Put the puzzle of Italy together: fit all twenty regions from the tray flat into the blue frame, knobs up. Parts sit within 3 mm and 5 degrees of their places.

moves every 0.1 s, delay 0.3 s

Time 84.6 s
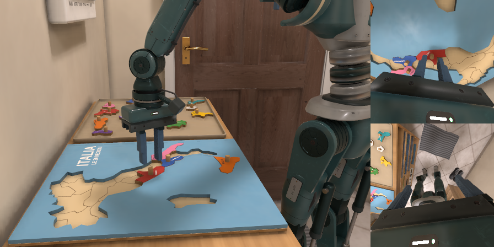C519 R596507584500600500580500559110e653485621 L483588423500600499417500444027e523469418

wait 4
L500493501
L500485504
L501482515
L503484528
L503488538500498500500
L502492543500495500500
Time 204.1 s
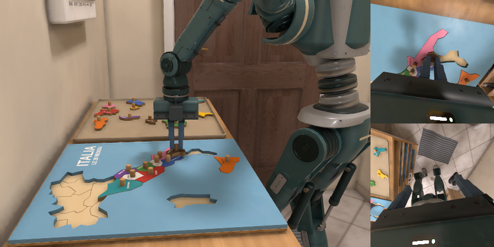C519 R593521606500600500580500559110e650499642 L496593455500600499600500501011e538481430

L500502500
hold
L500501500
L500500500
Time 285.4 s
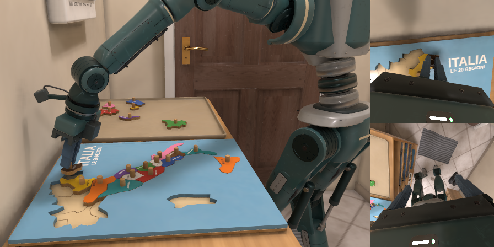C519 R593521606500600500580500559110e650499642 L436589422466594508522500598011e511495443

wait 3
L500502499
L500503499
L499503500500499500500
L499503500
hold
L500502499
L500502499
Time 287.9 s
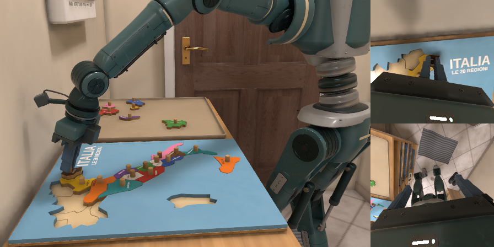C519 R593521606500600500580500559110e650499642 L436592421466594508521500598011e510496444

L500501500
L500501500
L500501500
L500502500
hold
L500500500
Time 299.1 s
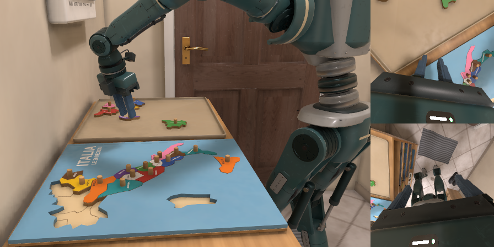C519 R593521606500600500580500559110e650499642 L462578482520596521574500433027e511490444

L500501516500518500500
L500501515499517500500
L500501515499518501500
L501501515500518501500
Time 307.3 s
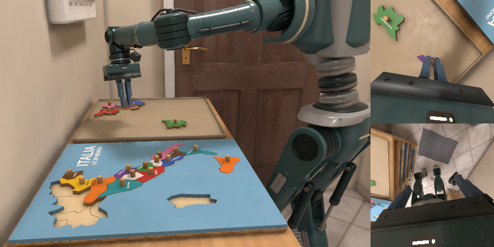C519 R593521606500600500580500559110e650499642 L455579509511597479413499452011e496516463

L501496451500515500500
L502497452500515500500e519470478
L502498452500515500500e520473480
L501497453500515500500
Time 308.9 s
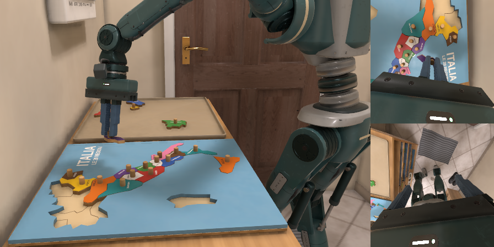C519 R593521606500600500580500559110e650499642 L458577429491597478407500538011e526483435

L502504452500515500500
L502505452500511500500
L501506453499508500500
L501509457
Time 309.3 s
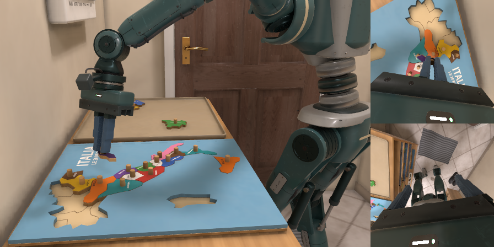C519 R593520606500600500580500559110e650499642 L459578408486597481418500557011e530488431

L502512463
L501515475
L500516487
L499513496
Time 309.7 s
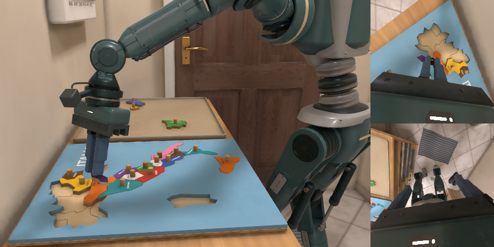C519 R593520606500600500580500559110e650499642 L459582390485597481422500562011e530497429

L500509499
L500506501
L500505500
L499504500
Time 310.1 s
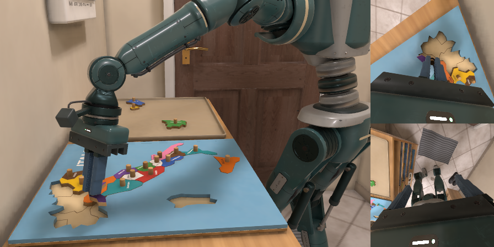C519 R593521606500600500580500559110e650499642 L459588387485597481422500563011e528502429

L499503499
hold
hold
hold
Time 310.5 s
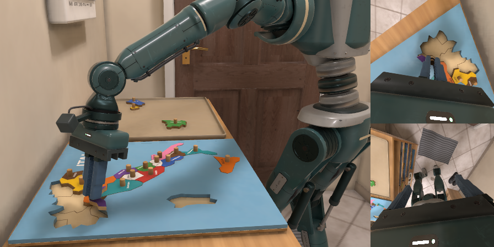C519 R593521606500600500580500559110e650499642 L459589387485597481422500562011e527503430

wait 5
L501501500
L501502500
L500502500
L500502500
L500503500
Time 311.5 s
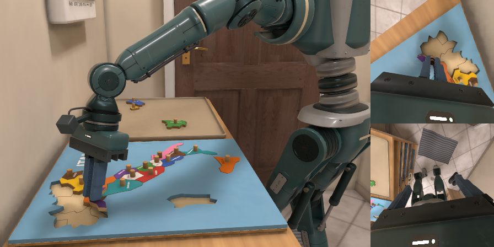C519 R593521606500600500580500559110e650499642 L459590387485597481422500562011e527503430

L500504500
L500504500
L500503500
L500502501
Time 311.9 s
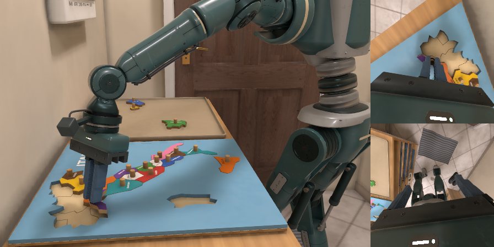C519 R593521606500600500580500559110e650499642 L459591387485597481422500562011e527504430

L500502501
hold
hold
hold
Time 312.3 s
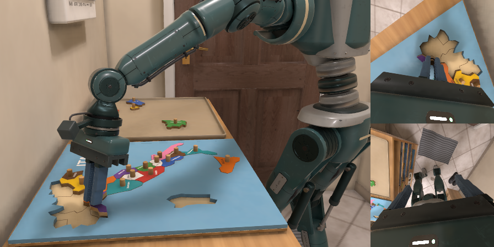C519 R593521606500600500580500559110e650499642 L459592387485597481422500562011e527505430

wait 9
L500501500
L500502500
L500502500
hold
L500501500
L500502500
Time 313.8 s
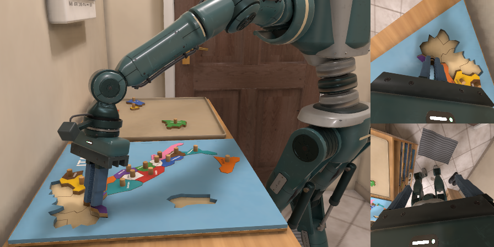C519 R593521606500600500580500559110e650499642 L459593387485597481422500562011e526505430

L500502500
hold
L500501500
L500502500
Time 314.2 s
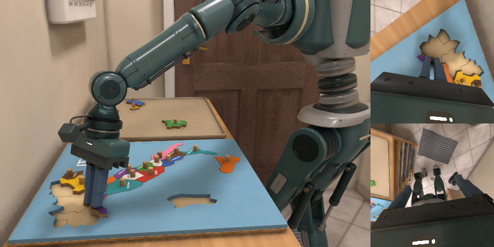C519 R593521606500600500580500559110e650499642 L460593387485597481422500562011e526506430

hold
L500501500
L500501500
L500502500
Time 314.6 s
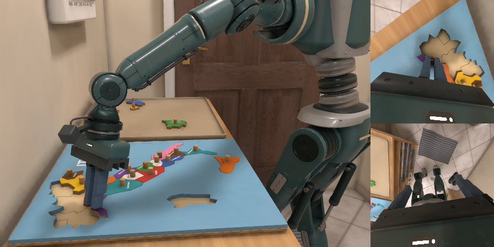C519 R593521606500600500580500559110e650499642 L459594387485597481422500562011e526506430

hold
L500500500
hold
hold
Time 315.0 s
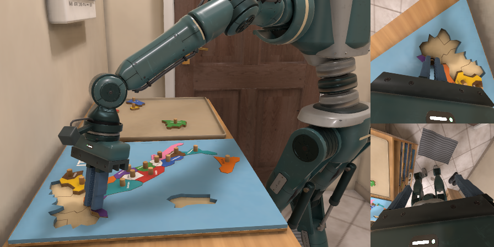C519 R593521606500600500580500559110e650499642 L459595387485597481422500562011e526506430

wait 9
L500500500500500500515
L500500500500500500508
hold
hold
hold
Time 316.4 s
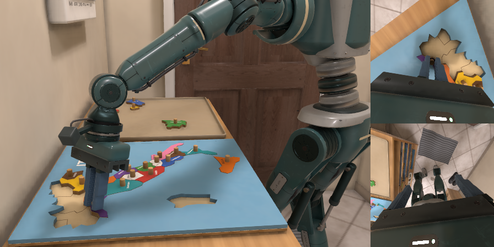C519 R593521606500600500580500559110e650499642 L460595387485597481422500562019e526506430

hold
L500499500
L500496500
L500493499
L500490500
L500488500500500500504
L501487500
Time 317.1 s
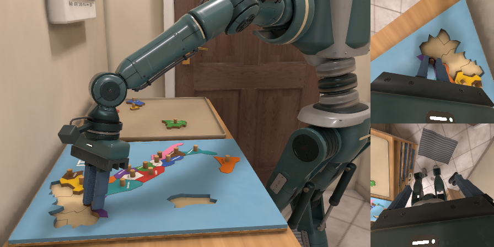C519 R593521606500600500580500559110e650499642 L459593387485597481422500562019e526505430

L501488500500500500505
L500491500
L499495500
hold
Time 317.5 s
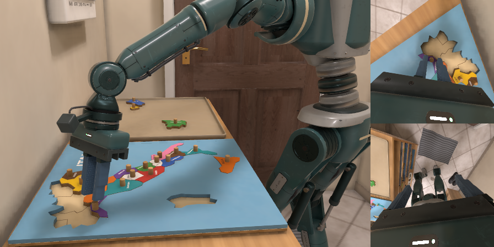C519 R593521606500600500580500559110e650499642 L460588387485597481422500562027e528502429

hold
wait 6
L500492502
L500484507
L498483519
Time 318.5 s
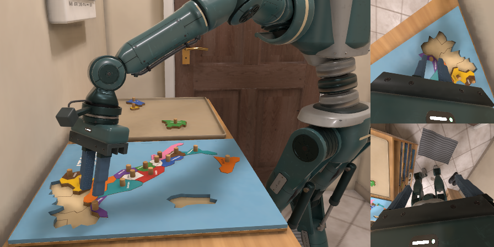C519 R593521606500600500580500559110e650499642 L459587387485597481422500562027e528501429

L496487531
L493491540500503500500
L491494545499506501500
L491496547499509502500
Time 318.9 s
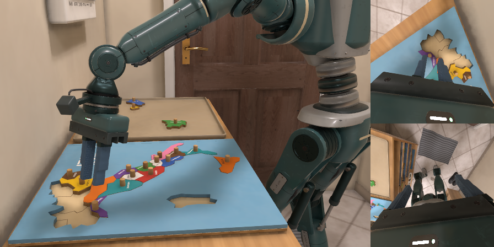C519 R593520606500600500580500559110e650499642 L459581392484597481422500562027e530494430

L491497548499510502500e499488504
L492498547499510502500e498491504
L492499548499511502500e495492506
L492499548499511501500e493494507
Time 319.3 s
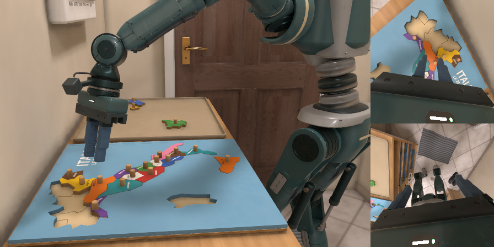C519 R593521606500600500580500559110e650499642 L455578411481596481428500570027e529486432

L491499548499510502500e491496507
L490500548499510502500e489499507
L490501549499510502500e487502507
L490501549499511502500e487505507
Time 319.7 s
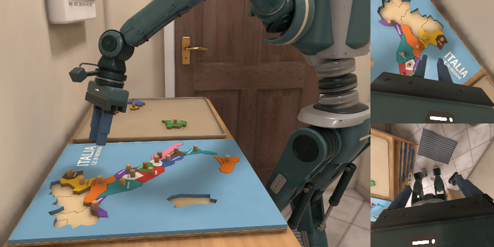C519 R593521606500600500580500559110e650499642 L452578429476595482438500579027e527484434

L491501547499510502500e487506507
L492501548499510502500e486509507
L492501549499510502500
L491501550499511502500
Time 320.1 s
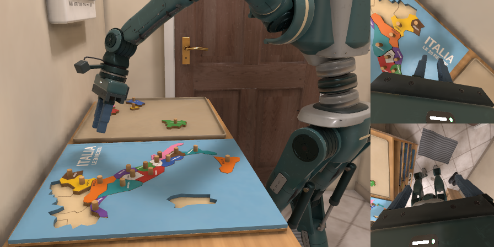C519 R593521606500600500580500559110e650499642 L447578452470594484453500588027e521485438

L491500550499511503500
L491499550500510503500
L491499551500510502500
L490501550500510502500
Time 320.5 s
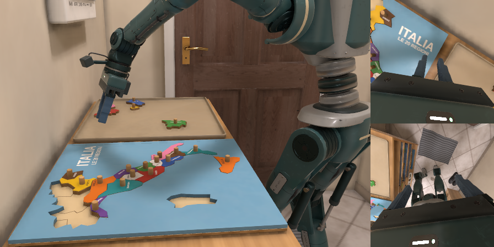C519 R593521606500600500580500559110e650499642 L443578473465593488467500594027e514490442

L490502550500511503500
L490502549500511503500
L491501549500510503500
L492502549500509502500
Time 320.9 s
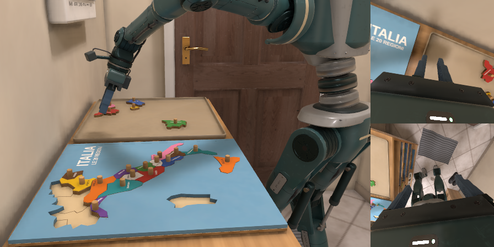C519 R593521606500600500580500559110e650499642 L439578494461592493481500598027e506499448

L492502549500507502500
L492503548500504501500
L492503548
L491503549
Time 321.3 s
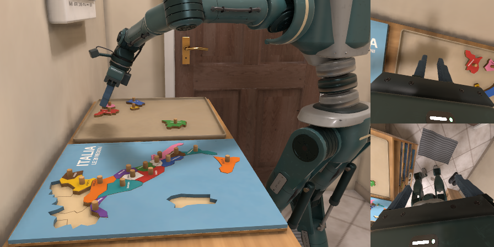C519 R593521606500600500580500559110e650499642 L436579515457590498495500600027e499511457

L491503549e487522543
L491503549
L491502549
L492504547
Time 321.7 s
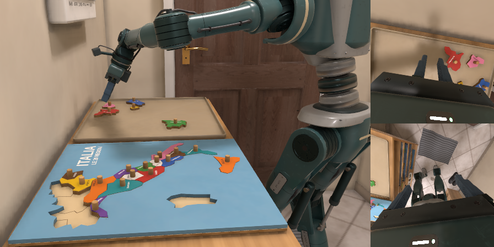C519 R593521606500600500580500559110e650499642 L432580535457590499497499600027e492523474

L492505547
L493505543
L494505539
L495506529
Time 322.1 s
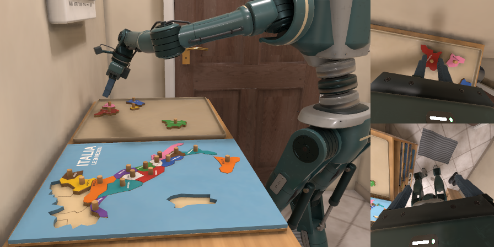C519 R593520606500600500580500559110e650499642 L428582555457590499497499600027e490529494

L497507521
L498506511
L499506504
L499505500
